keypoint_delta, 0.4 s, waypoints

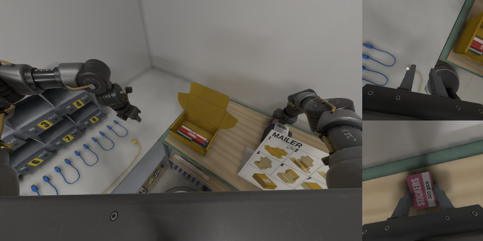R 646 685 466, 10 98 14, 82 0 -57, 49. L -236 506 372, 9 97 21, 91 0 -41, 32. Base. Head -1 54. Camera 712, 0 81 58, 100 0 0

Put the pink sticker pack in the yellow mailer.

R499405499515494514509494521 L500500500 B500500500
